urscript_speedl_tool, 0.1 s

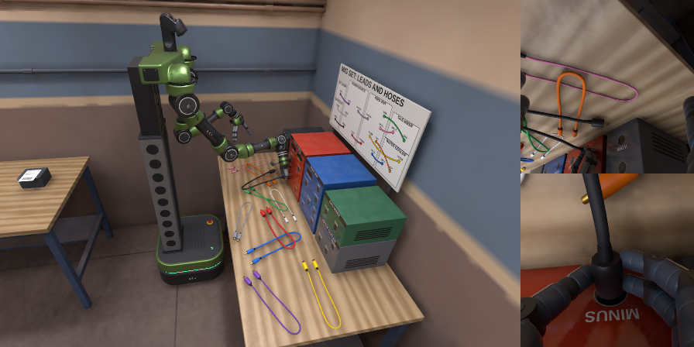R 205 1004 1451, 18 98 3, -20 0 98, 19, tips 0 -18 145, 12 18 146, -12 18 146. L -88 898 1784, 27 93 -26, 69 0 73, 126, tips 0 75 146, 12 -74 147, -12 -74 147. Base. Camera 1061, 2 56 83, 100 -4 0

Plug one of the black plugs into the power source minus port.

speedl(in_tool([-0.009, -0.001, -0.004, 0.00, 0.00, 0.00]), a=5) # right
rq_move(247) # right
set_thumb([0.000, 0.000, 0.000]) # right
set_index([0.000, 0.000, 0.000]) # right
set_middle([0.000, 0.000, 0.000]) # right
speedl(in_tool([0.000, 0.000, 0.000, 0.00, 0.00, 0.00]), a=5) # left
rq_move(0) # left
set_thumb([0.000, 0.000, 0.000]) # left
set_index([0.000, 0.000, 0.000]) # left
set_middle([0.000, 0.000, 0.000]) # left
set_base([0.000, 0.000, 0.00])
